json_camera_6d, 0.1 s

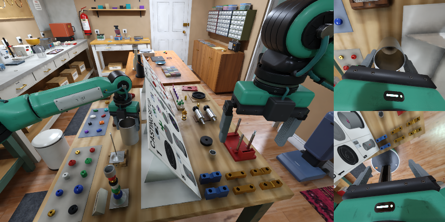R 183 58 322, 0 83 55, 100 5 -8, 110. L -168 70 645, 0 83 56, 100 5 -8, 76. Base. Camera 1365, 0 -83 -55
{"right": {"position": [0.183, 0.058, 0.322], "rotation": [0.092, -0.550, 0.830, 0.996, 0.050, -0.077], "gripper": 0.110}, "left": {"position": [-0.168, 0.070, 0.645], "rotation": [0.092, -0.555, 0.827, 0.996, 0.052, -0.076], "gripper": 0.076}, "base": [0.000, 0.000, 0.000]}

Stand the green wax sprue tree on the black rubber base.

{"right": {"position": [0.183, 0.058, 0.321], "rotation": [0.092, -0.552, 0.829, 0.996, 0.050, -0.077], "gripper": 0.110}, "left": {"position": [-0.191, 0.038, 0.621], "rotation": [0.092, -0.559, 0.824, 0.996, 0.050, -0.077], "gripper": 0.065}, "base": [0.000, 0.000, 0.000]}
